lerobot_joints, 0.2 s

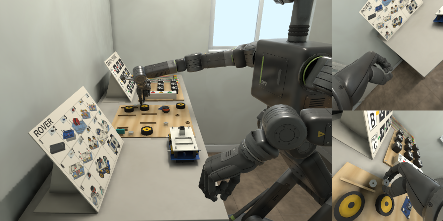R joints 71 50 -78 46 47 -87 106, 506 -614 36, 0 0 -100, -28 -96 0, 17, tips 15 31 124, 24 63 125, 6 63 125, -10 42 57, -22 41 52. L joints 116 85 -120 111 90 -48 0, 428 381 152, 0 0 -100, -91 42 0, 5, tips 15 -37 124, 24 -57 125, 6 -57 125, -10 -40 67, -22 -39 60. Torso joints 336. Base. Camera 641 809 551, -18 -91 -38, -98 20 0
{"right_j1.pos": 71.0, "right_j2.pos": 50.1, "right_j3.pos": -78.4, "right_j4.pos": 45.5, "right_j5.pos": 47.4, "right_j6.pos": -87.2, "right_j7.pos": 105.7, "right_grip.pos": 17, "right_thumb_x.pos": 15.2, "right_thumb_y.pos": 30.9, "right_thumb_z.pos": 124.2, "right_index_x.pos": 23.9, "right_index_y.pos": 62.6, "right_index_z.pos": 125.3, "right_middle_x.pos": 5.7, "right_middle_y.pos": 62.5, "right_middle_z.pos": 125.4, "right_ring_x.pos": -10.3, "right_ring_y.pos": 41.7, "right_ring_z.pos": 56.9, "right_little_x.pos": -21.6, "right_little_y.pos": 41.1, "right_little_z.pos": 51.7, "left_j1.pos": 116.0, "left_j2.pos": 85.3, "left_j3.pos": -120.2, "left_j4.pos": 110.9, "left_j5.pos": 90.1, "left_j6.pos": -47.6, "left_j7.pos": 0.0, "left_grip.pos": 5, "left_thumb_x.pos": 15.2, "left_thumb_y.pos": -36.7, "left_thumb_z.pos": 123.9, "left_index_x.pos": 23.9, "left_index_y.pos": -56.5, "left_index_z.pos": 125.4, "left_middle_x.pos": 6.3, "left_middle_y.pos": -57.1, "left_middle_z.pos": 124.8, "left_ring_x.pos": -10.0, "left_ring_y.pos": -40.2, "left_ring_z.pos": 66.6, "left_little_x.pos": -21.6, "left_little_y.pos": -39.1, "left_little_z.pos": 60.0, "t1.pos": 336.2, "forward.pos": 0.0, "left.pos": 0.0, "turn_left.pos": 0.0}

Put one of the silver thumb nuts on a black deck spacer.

{"right_j1.pos": 71.0, "right_j2.pos": 50.1, "right_j3.pos": -78.4, "right_j4.pos": 45.5, "right_j5.pos": 47.4, "right_j6.pos": -87.2, "right_j7.pos": 105.7, "right_grip.pos": 2, "right_thumb_x.pos": 16.1, "right_thumb_y.pos": 41.9, "right_thumb_z.pos": 121.0, "right_index_x.pos": 22.8, "right_index_y.pos": 56.9, "right_index_z.pos": 123.9, "right_middle_x.pos": 6.3, "right_middle_y.pos": 57.8, "right_middle_z.pos": 122.9, "right_ring_x.pos": -10.6, "right_ring_y.pos": 41.9, "right_ring_z.pos": 56.7, "right_little_x.pos": -21.2, "right_little_y.pos": 41.1, "right_little_z.pos": 51.5, "left_j1.pos": 116.0, "left_j2.pos": 85.3, "left_j3.pos": -120.2, "left_j4.pos": 110.8, "left_j5.pos": 90.2, "left_j6.pos": -47.6, "left_j7.pos": 0.0, "left_grip.pos": 5, "left_thumb_x.pos": 15.2, "left_thumb_y.pos": -36.0, "left_thumb_z.pos": 124.2, "left_index_x.pos": 23.8, "left_index_y.pos": -56.0, "left_index_z.pos": 125.0, "left_middle_x.pos": 5.6, "left_middle_y.pos": -56.6, "left_middle_z.pos": 125.1, "left_ring_x.pos": -10.1, "left_ring_y.pos": -40.0, "left_ring_z.pos": 66.2, "left_little_x.pos": -21.4, "left_little_y.pos": -39.2, "left_little_z.pos": 60.0, "t1.pos": 336.2, "forward.pos": 0.0, "left.pos": 0.0, "turn_left.pos": 0.0}
